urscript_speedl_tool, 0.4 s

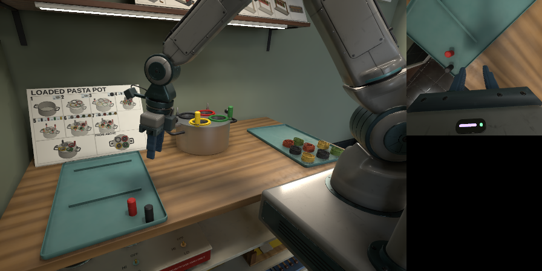R -130 269 537, -16 99 4, 23 0 97, 36. Base. Camera 1308, 1 38 93, 100 -2 0

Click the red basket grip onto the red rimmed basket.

speedl(in_tool([0.021, -0.166, 0.117, 0.06, 0.09, -0.33]), a=5)
rq_move(172)
set_base([0.000, 0.000, 0.000])
